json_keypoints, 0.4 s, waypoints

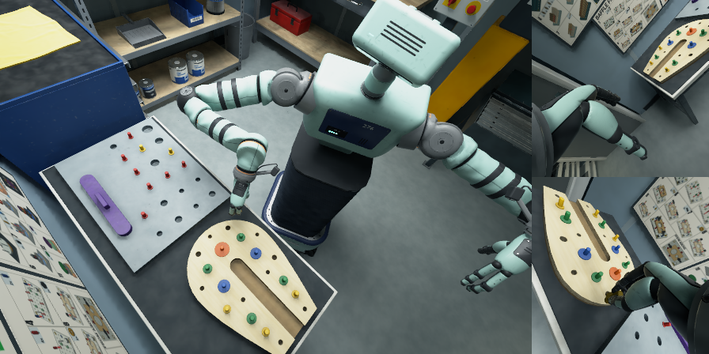R 444 -238 107, -1 0 -100, 100 -3 -1, 4, tips 13 32 104, 18 49 105, 3 48 105. L 460 305 322, 0 0 -100, -91 42 0, 81, tips 13 10 103, 18 -89 104, 3 -90 105. Base. Camera 743 -134 794, -54 -8 -84, -34 93 13
{"right": {"points": [445.2, -238.2, 226.9, 432.4, -238.1, 107.0, 456.4, -238.7, 106.9], "thumb": [13.2, 31.7, 104.5], "index": [18.0, 48.6, 105.4], "middle": [3.3, 48.1, 105.1]}, "left": {"points": [460.2, 305.0, 442.2, 414.2, 326.4, 322.4, 505.4, 284.0, 322.0], "thumb": [12.7, 10.3, 103.3], "index": [17.8, -89.0, 104.3], "middle": [3.4, -89.5, 105.2]}, "base": [0.0, 0.0, 0.000]}

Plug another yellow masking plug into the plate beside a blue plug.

{"right": {"points": [511.3, -98.3, 219.6, 501.4, -100.4, 99.6, 520.9, -96.2, 99.5], "thumb": [14.1, 39.3, 102.2], "index": [17.9, 44.1, 104.3], "middle": [3.5, 45.5, 104.0]}, "left": {"points": [459.5, 306.5, 442.1, 413.6, 327.6, 322.2, 504.8, 285.2, 322.0]}, "base": [0.0, 0.1, 0.000]}
